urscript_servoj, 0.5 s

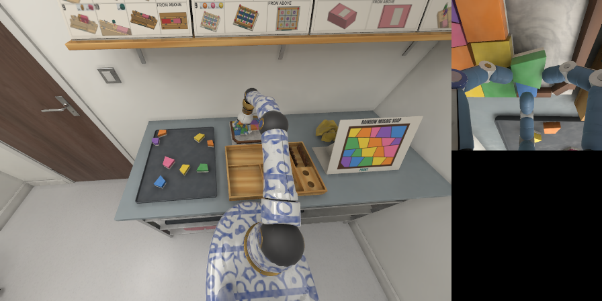R joints 8 66 15 46 -8 67 -150, 700 -1 57, 2 11 -99, -87 49 4, 32, tips 0 -27 133, 25 14 133, -15 9 128. Torso joints 588. Base. Camera 15 146 745, 61 -4 -79, -6 -100 0
servoj([0.1470, 1.1570, 0.2682, 0.8107, -0.1483, 1.1755, -2.6097])
rq_move(197)
set_thumb([0.000, -0.027, 0.133])
set_index([0.025, 0.014, 0.133])
set_middle([-0.015, 0.009, 0.128])
set_torso([0.588])
set_base([0.000, 0.000, 0.0000])

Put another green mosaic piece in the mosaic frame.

servoj([0.1429, 1.1780, 0.2670, 0.7999, -0.1508, 1.1639, -2.6089])
rq_move(225)
set_thumb([0.000, -0.020, 0.129])
set_index([0.017, 0.003, 0.127])
